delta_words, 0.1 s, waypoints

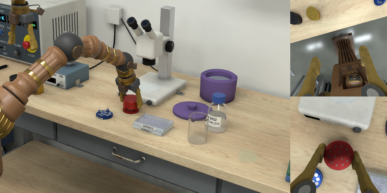R -30 787 1757, 14 91 38, 85 8 -53, 66. L -439 557 1732, 0 100 0, 85 0 -53, 100. Camera 834, 1 40 92, 100 -3 0

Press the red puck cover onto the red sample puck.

R down 10 near 1 close 9 L right 1 up 1 tipaway 0
